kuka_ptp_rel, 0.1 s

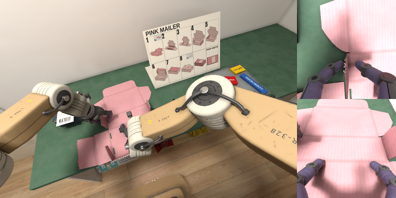R joints 72 -10 -121 71 -48 -53 -104, 476 -24 17, 71 2 -71, 3 -100 0, 92, tips 0 -54 146, 0 55 146. L joints 75 -1 -94 35 -61 -8 -143, 531 110 33, 21 -11 -97, 3 -99 12, 20, tips 0 25 146, 0 -12 147. Torso joints 554. Base. Camera 179 -48 610, 55 -12 -83, -31 -95 -7

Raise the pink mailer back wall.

R: GRIP(90.2)
L: GRIP(9.4)
L: SET_thumb({thumb_x 0.0, thumb_y -1.8, thumb_z 0.0})
L: SET_index({index_x 0.0, index_y 1.7, index_z 0.0})
